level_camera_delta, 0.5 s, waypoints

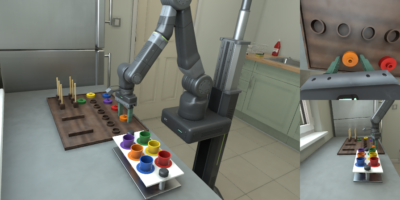R -74 501 958, 0 100 0, -67 0 74, 62. Base. Camera 523, 4 39 92, 100 -9 0

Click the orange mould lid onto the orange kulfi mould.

R500500500500500500460 B500499500
